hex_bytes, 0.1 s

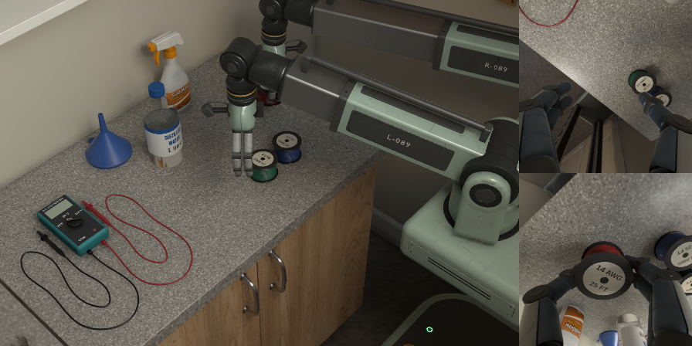R -9 1201 1504, -7 100 -2, 28 0 -96, 54, tips 0 -40 145, 12 31 147, -12 31 147. L -63 1117 1190, 0 100 0, 6 0 100, 95, tips 0 57 145, 12 -56 146, -12 -56 147. Camera 1291, -2 70 71, 100 3 0

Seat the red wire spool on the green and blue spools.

800800800800800800B168008008008008008008008008008008008008008008003D6800800800800800800800800800
